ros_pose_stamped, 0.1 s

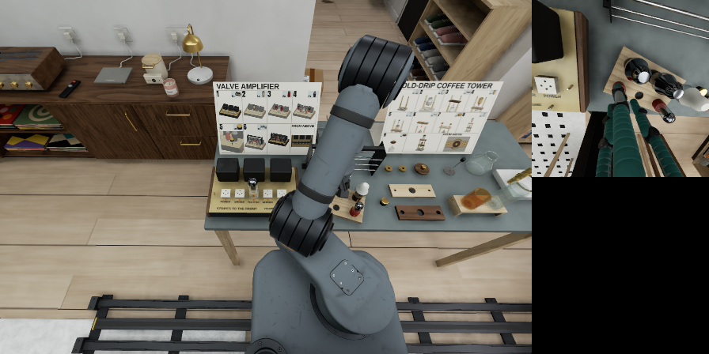R 406 -34 90, 0 0 -100, 77 -64 0, 40. Base. Camera 9 169 828, 53 1 -85, 1 -100 0
pose: {position: {x: 0.4064, y: -0.0340, z: 0.0897}, orientation: {x: -0.907, y: -0.422, z: 0.000, w: 0.002}}
gripper: {position: 0.0402}
base: {forward: 0.0000, left: 0.0000, turn_left: 0.000}

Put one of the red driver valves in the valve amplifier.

pose: {position: {x: 0.4069, y: -0.0339, z: 0.0720}, orientation: {x: -0.907, y: -0.422, z: -0.001, w: 0.000}}
base: {forward: 0.0000, left: -0.0002, turn_left: 0.000}
